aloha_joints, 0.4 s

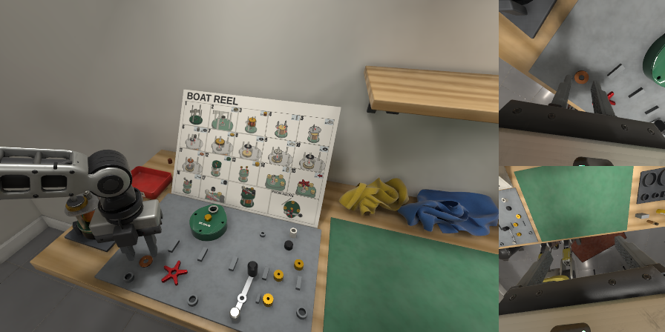R joints 132 64 -98 100 -66 115 -140, 370 -330 362, 0 0 -100, 0 -100 0, 110. L joints 97 68 -119 114 83 -69 72, 378 310 36, 1 0 -100, 43 -90 0, 35. Torso joints 417. Base. Head 13 36. Camera 125 20 480, 79 18 -58, 23 -97 0
[1.699, 1.182, -2.076, 1.990, 1.447, -1.196, 1.263, 0.31, 2.297, 1.121, -1.711, 1.748, -1.149, 2.014, -2.441, 1.00, 0.417, 0.000, 0.000, 0.000, 0.229, 0.621]

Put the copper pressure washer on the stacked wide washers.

[1.664, 1.154, -2.124, 1.962, 1.413, -1.124, 1.276, 0.31, 2.295, 1.124, -1.712, 1.752, -1.150, 2.011, -2.441, 1.00, 0.418, 0.000, 0.000, 0.000, 0.228, 0.621]
